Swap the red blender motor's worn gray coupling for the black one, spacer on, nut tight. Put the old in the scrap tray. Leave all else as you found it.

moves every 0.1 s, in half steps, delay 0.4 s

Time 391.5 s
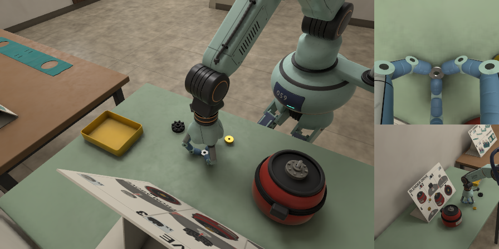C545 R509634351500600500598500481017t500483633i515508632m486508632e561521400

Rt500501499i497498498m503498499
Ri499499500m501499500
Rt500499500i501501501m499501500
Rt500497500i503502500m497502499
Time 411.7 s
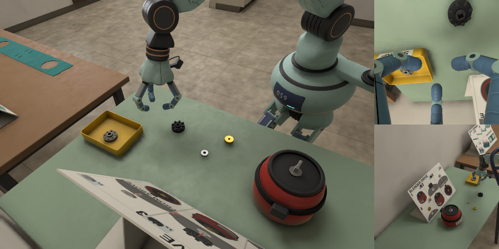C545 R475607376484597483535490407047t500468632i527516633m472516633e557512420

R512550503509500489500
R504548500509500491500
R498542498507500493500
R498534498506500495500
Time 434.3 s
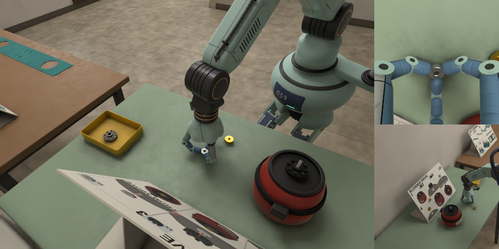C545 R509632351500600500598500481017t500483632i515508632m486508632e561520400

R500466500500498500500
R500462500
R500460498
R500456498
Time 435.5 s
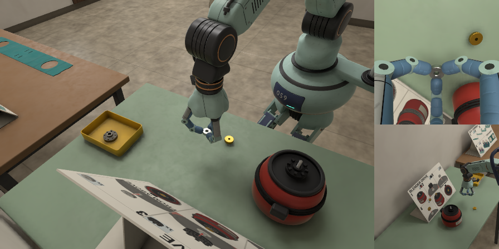C545 R511607349500600500598500482017t500483632i515508632m486508632e569510406

R528452473
R532456473
R539464470
R545476468
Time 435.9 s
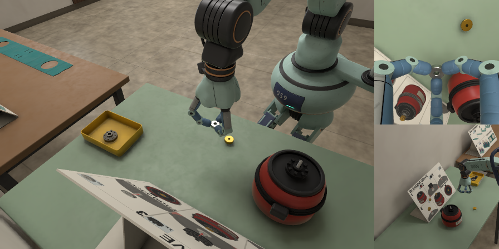C545 R515597345500600500598500482017t500483632i515508632m486508632e572508406

R549486465500498500500
R549494465
R551496467
R549498469
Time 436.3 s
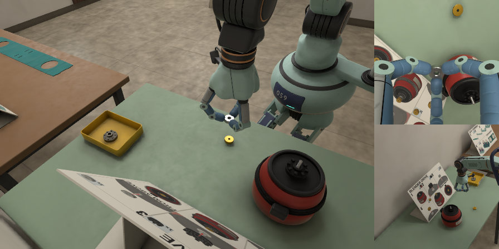C545 R522588339500600500598500483017t500483632i515508632m486508632e576506405

R547500470
R547500470
R545500470
R544498472
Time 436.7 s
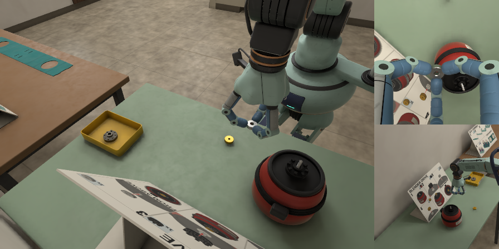C545 R533586332500600500599500483017t500483632i515508632m486508632e580505403

R540498472t500501500i495498497m504498497
R538500474
R536502477500498500500
R530508481
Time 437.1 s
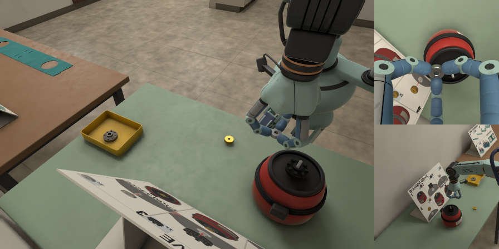C545 R544586325500600500599500483017t500483632i515508632m486508632e584505400

R525516484
R515522489
R504522496
R500522500
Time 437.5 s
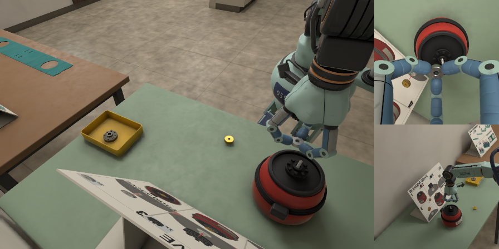C545 R552586319500600500599500484017t500483633i515508632m486508632e587506397

R500518500
R500512500
R500506500
hold
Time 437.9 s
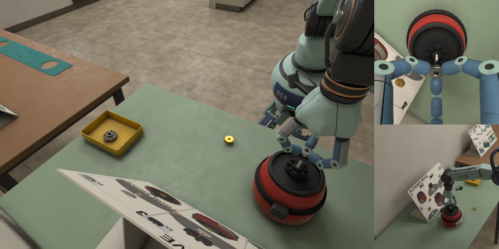C545 R556590317500600500599500484017t500482633i515508632m486508632e587507395

R500500500
hold
Rt500503498i497498498m503498498
hold
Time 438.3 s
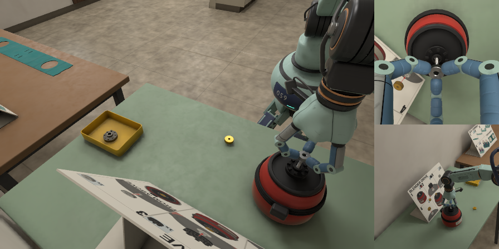C545 R556593317500600500599500484017t500482633i515508632m486508632e587507395

R500502500
R500506502
R500508502
R500508500
R500508500
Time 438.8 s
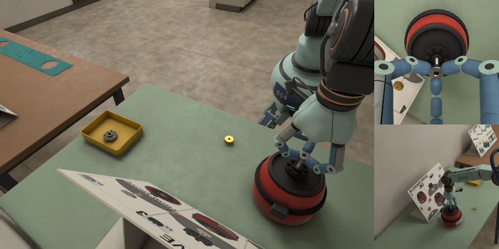C545 R556593317500600500599500484017t500483632i515508632m485507632e587507395

R500508500
R500506500
R500504500
R500504500
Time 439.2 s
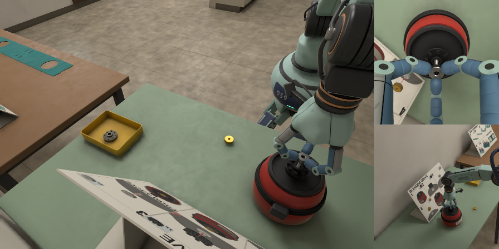C545 R556595317500600500599500484017t500483632i515508632m485507632e587508394

R500504502
R500504500
R500504500
R502506500
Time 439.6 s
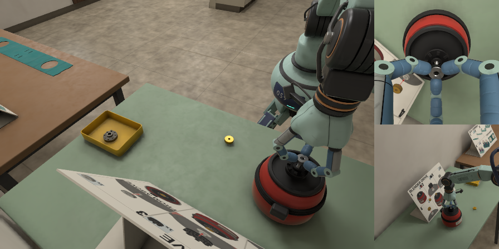C545 R556596317500600500599500484017t500483632i515508632m485507632e587508394

R502506500
R500506500
R500506500
R500504500
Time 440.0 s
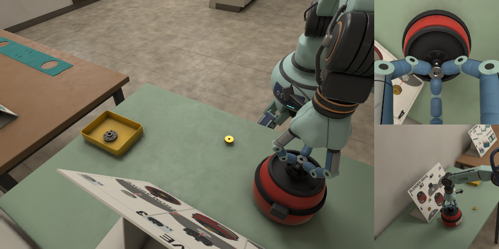C545 R556597317500600500599500484017t500483632i515508632m485507632e587508394

R500502500
hold
hold
R500502500
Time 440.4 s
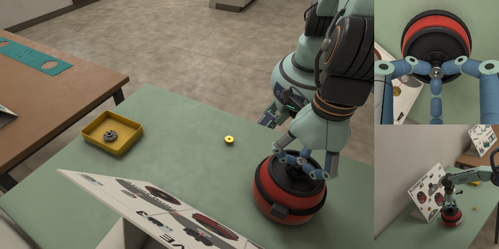C545 R556598317500600500599500484017t500483632i515508632m485507632e587508394

R500506500
R500508500
R500508500
R500508500
R500506500
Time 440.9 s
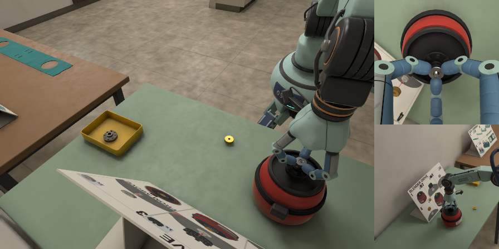C545 R556598317500600500599500484017t500483632i515508632m485507632e587508394

hold
hold
hold
Rt500501499i498499499m502500499
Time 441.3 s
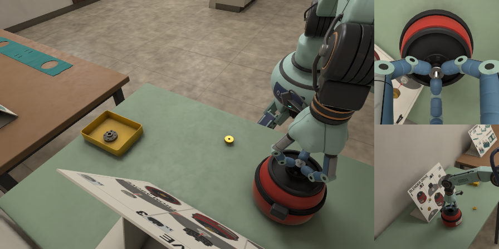C545 R556600317500600500599500484017t500483632i515508632m485507632e586509393

Rt500499500i499500500m501500500
Rt500498500i502501500m498501500
Rt500496500i504502500m496502500
Rt500494500i506503500m494503500
Ri505503500m495503500
Rt500497500i503502500
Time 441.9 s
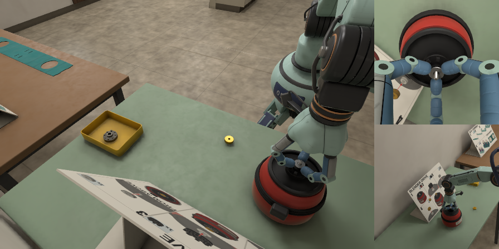C545 R556601317500600500599500484018t500482632i515508632m485508632e586509393

hold
R500496500
R500488500
R500476502
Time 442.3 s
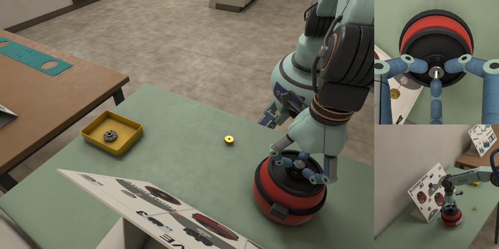C545 R556601317500600500599500484029t500477633i520510632m480510632e586509393

R500464502
R500456500
R500456498
R500464500
